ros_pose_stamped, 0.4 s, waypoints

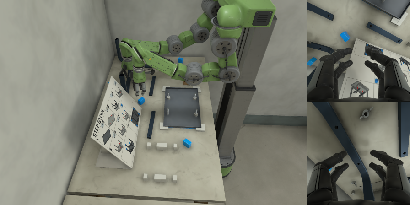R 602 -37 920, 2 6 -100, -93 37 1, 56, tips 18 -36 147, 18 36 147, -18 36 147, -18 -35 147. L 504 191 1018, 8 3 -100, -34 94 0, 31, tips 18 23 146, 18 -24 146, -18 -24 146, -18 24 147. Base. Camera 311 1126 1874, 8 -70 -71, -100 -8 -4
right_pose: {position: {x: 0.6021, y: -0.0375, z: 0.9199}, orientation: {x: -0.559, y: 0.828, z: 0.022, w: 0.025}}
right_gripper: {position: 0.0561}
right_thumb: {thumb_x: 0.0184, thumb_y: -0.0359, thumb_z: 0.1469}
right_index: {index_x: 0.0184, index_y: 0.0362, index_z: 0.1468}
right_middle: {middle_x: -0.0184, middle_y: 0.0357, middle_z: 0.1466}
right_ring: {ring_x: -0.0184, ring_y: -0.0355, ring_z: 0.1467}
left_pose: {position: {x: 0.5041, y: 0.1912, z: 1.0180}, orientation: {x: -0.172, y: 0.984, z: 0.009, w: 0.043}}
left_gripper: {position: 0.0311}
left_thumb: {thumb_x: 0.0182, thumb_y: 0.0235, thumb_z: 0.1464}
left_index: {index_x: 0.0184, index_y: -0.0237, index_z: 0.1463}
left_middle: {middle_x: -0.0184, middle_y: -0.0236, middle_z: 0.1465}
left_ring: {ring_x: -0.0184, ring_y: 0.0240, ring_z: 0.1466}
base: {forward: 0.0000, left: 0.0000, turn_left: 0.000}

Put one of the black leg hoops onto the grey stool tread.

right_pose: {position: {x: 0.6273, y: -0.0381, z: 0.9158}, orientation: {x: -0.723, y: 0.691, z: 0.000, w: -0.002}}
right_gripper: {position: 0.0564}
right_thumb: {thumb_x: 0.0184, thumb_y: -0.0361, thumb_z: 0.1469}
right_index: {index_x: 0.0184, index_y: 0.0359, index_z: 0.1468}
right_middle: {middle_x: -0.0184, middle_y: 0.0354, middle_z: 0.1467}
right_ring: {ring_x: -0.0184, ring_y: -0.0358, ring_z: 0.1467}
left_pose: {position: {x: 0.5032, y: 0.1910, z: 1.0188}, orientation: {x: -0.172, y: 0.984, z: 0.009, w: 0.043}}
left_gripper: {position: 0.0316}
left_thumb: {thumb_x: 0.0182, thumb_y: 0.0237, thumb_z: 0.1465}
left_index: {index_x: 0.0184, index_y: -0.0242, index_z: 0.1460}
left_middle: {middle_x: -0.0184, middle_y: -0.0239, middle_z: 0.1466}
left_ring: {ring_x: -0.0184, ring_y: 0.0237, ring_z: 0.1467}
base: {forward: -0.0001, left: 0.0000, turn_left: 0.000}
